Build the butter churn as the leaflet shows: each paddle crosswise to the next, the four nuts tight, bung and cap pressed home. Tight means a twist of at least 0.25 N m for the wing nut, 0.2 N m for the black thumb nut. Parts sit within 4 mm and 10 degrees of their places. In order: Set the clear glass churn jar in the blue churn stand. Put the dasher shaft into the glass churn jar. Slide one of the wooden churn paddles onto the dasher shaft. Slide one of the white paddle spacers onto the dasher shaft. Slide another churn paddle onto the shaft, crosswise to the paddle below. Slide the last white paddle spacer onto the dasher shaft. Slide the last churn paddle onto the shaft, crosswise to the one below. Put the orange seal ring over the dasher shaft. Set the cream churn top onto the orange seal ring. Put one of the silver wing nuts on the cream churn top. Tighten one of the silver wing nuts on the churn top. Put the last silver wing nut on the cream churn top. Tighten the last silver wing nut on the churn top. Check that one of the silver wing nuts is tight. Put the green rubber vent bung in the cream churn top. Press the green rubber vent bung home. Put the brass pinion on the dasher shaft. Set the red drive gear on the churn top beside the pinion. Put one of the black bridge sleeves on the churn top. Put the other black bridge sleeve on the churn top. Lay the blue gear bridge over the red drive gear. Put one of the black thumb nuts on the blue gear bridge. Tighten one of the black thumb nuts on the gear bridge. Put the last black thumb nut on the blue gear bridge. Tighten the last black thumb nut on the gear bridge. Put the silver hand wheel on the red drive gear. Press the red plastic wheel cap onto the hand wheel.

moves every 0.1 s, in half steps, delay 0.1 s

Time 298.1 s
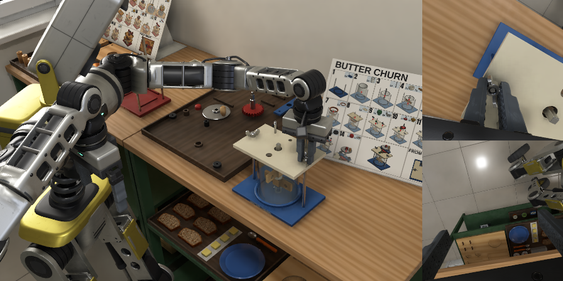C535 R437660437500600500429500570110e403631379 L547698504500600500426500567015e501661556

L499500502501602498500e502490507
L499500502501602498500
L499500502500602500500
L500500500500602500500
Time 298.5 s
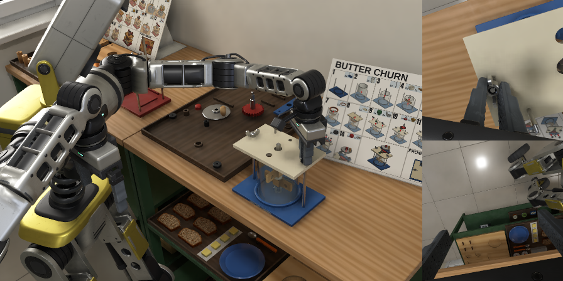C535 R437660437500600500429500570110e403632379 L547698504500600499495501600015e501660557

L500500500500602500500
L500498500500602500500
L500498500500602500500e501486504
L500498500501602498500
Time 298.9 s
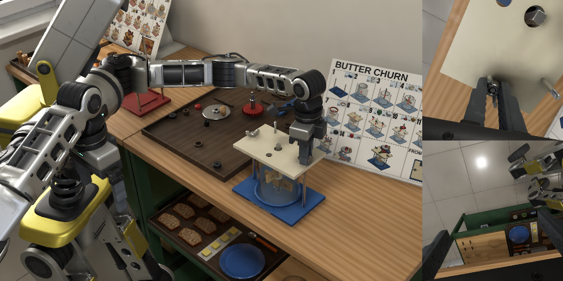C535 R437660437500600500429500570110e403632379 L547698504500600499567501575015e501658557

L500498500501602498500
L502498501500604500500
L502498501500604500500
L502498501501602498500
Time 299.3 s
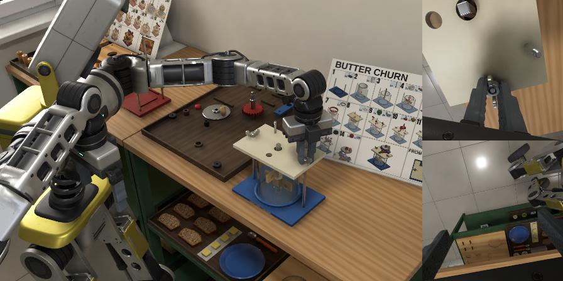C535 R437660437500600500429500570110e403632380 L547698504500600500600500505015e501657557

L502496501501602498500
L502496501501602498500e501488503
L502496501501602498500
L500496500501602498500
